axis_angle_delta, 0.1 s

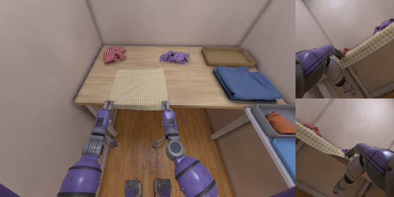R 443 -95 770, 70 0 -71, 71 1 70, 96, tips 15 -11 123, 24 106 124, 6 107 125, -10 40 66. L 448 214 770, 70 0 -71, -71 0 -70, 96, tips 15 11 123, 24 -106 124, 6 -107 125, -10 -40 66. Base. Head 0 54. Camera 153 0 1318, 58 0 -81, 0 -100 0

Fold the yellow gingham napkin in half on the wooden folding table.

right position: 0.6 0.0 -0.2; rotation: -0.05 1.00 -0.03 0.6; thumb: 0.0 0.0 0.0; index: 0.0 -0.3 0.1; middle: 0.0 -0.4 0.1; ring: 0.0 0.0 -0.1
left position: 0.7 0.0 -0.3; rotation: -0.04 1.00 0.05 0.7; thumb: 0.0 0.0 0.0; index: 0.0 0.4 0.1; middle: 0.0 0.4 0.1; ring: 0.0 0.0 -0.1
